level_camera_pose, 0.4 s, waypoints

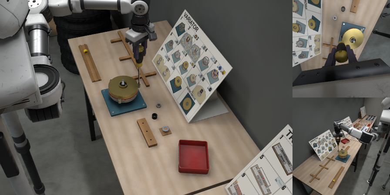R -2 899 1112, 0 100 0, -69 0 -72, 31. Base. Camera 1982, 2 72 70, 100 -3 0
R499725528500600500431500428031 B500500500

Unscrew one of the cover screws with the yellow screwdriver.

R500722528500600500455500411000
